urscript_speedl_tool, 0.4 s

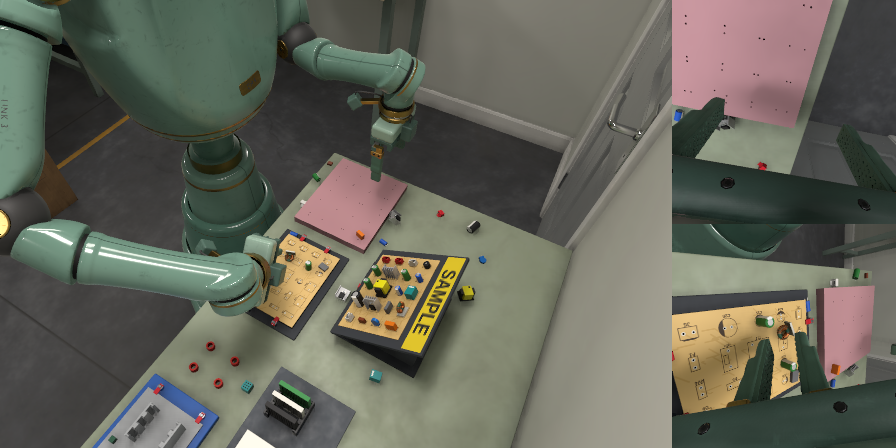R -108 713 475, 17 72 68, 22 -70 68, 22. L 125 688 726, 0 100 0, 51 0 86, 110. Base. Camera 1585, 1 79 62, 100 -1 0

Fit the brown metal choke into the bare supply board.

speedl(in_tool([-0.002, 0.003, 0.000, 0.00, 0.00, -0.11]), a=5) # right
rq_move(202) # right
speedl(in_tool([0.000, 0.000, 0.000, 0.00, 0.00, 0.00]), a=5) # left
rq_move(0) # left
set_base([0.000, 0.000, 0.000])
